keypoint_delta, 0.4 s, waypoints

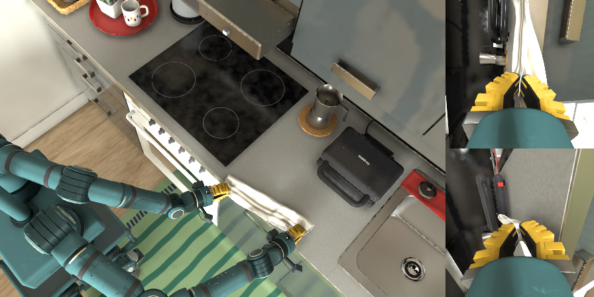R 296 1286 337, 73 36 59, -19 92 -33, 1. L 54 1319 496, 90 19 38, -18 98 -7, 0. Camera 2226, 3 89 45, 100 -3 0

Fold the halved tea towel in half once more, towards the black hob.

R500500499501496503499504500 L499500499
